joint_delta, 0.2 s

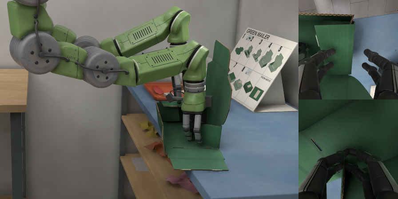R joints -17 6 55 38 36 -115 -2, 570 -57 18, 10 -1 -100, 55 83 4, 0, tips 18 -2 145, 18 7 145, -18 -5 141, -18 -18 143. L joints -8 8 46 64 126 141 35, 577 124 98, 15 -3 -99, 15 99 0, 64, tips 19 43 147, 18 -37 146, -18 -44 146, -18 43 146. Torso joints 737. Base. Camera 94 -1412 531, 22 94 -27, 97 -22 5

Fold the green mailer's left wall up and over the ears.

R499500483499489516489500t500528480i500457468m500472476r500533483 L498509478496515482515511t500499500i500488501m500500500r500500500 T499 B500500500
